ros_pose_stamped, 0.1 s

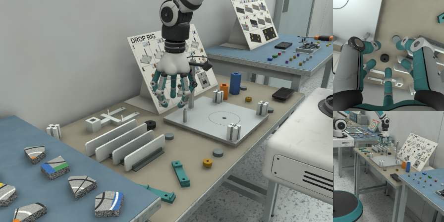R 534 -25 125, 3 0 -100, 59 81 2, 60, tips 0 -38 147, 36 -12 147, 22 31 147, -23 30 147, -36 -11 147. Base. Camera 36 642 471, 56 -71 -42, -79 -62 0
pose: {position: {x: 0.5339, y: -0.0250, z: 0.1253}, orientation: {x: 0.308, y: 0.951, z: 0.003, w: 0.017}}
gripper: {position: 0.0597}
thumb: {thumb_x: 0.0000, thumb_y: -0.0377, thumb_z: 0.1469}
index: {index_x: 0.0360, index_y: -0.0118, index_z: 0.1469}
middle: {middle_x: 0.0223, middle_y: 0.0309, middle_z: 0.1468}
ring: {ring_x: -0.0226, ring_y: 0.0303, ring_z: 0.1466}
little: {little_x: -0.0361, little_y: -0.0114, little_z: 0.1469}
base: {forward: 0.0000, left: 0.0000, turn_left: 0.000}

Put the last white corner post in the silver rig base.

pose: {position: {x: 0.5695, y: 0.0104, z: 0.1253}, orientation: {x: 0.283, y: 0.958, z: 0.015, w: 0.030}}
gripper: {position: 0.0599}
thumb: {thumb_x: 0.0000, thumb_y: -0.0378, thumb_z: 0.1469}
index: {index_x: 0.0360, index_y: -0.0122, index_z: 0.1468}
middle: {middle_x: 0.0219, middle_y: 0.0308, middle_z: 0.1471}
ring: {ring_x: -0.0226, ring_y: 0.0311, ring_z: 0.1474}
little: {little_x: -0.0362, little_y: -0.0113, little_z: 0.1468}
